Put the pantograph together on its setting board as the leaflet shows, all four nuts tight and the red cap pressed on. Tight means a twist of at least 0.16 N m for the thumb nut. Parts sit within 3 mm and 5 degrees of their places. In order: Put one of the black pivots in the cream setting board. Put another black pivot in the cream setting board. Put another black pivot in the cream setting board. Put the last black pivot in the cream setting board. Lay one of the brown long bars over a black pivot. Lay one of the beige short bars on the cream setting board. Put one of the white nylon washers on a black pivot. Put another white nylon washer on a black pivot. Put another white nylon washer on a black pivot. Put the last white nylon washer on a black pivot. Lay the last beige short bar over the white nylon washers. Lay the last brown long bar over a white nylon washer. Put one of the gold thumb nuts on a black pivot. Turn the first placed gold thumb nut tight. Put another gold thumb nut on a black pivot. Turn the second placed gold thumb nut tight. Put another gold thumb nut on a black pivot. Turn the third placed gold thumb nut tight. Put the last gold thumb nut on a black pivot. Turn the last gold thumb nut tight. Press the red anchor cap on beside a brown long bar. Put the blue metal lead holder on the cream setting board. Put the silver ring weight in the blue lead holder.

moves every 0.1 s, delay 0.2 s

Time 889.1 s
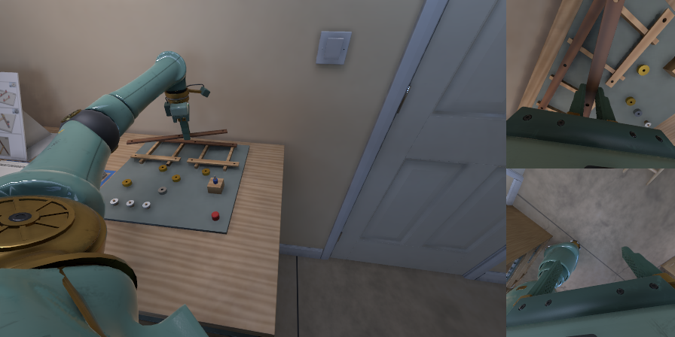C539 R636556200500600500574500432110e607529140 L443593406500600500524500403019e422551337

B499509518
B498515532
B496520544
B495525555
B494529564
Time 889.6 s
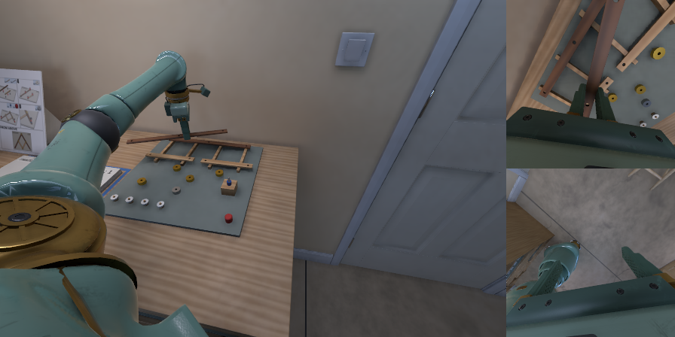C539 R636556200500600500574500432110e606529138 L443593406500600500524500403019e425551338

B493532570
B492534575
B492535576
B492534575
B493533572
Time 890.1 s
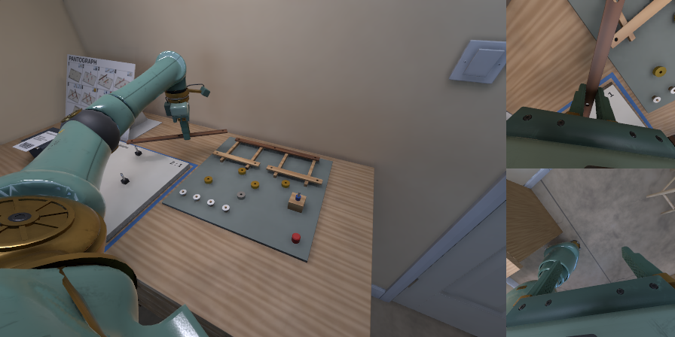C539 R636556200500600500574500432110e606529135 L443593406500600500524500403019e427551338

B494530566
B495526557
B495522547
B497516535
B498510522
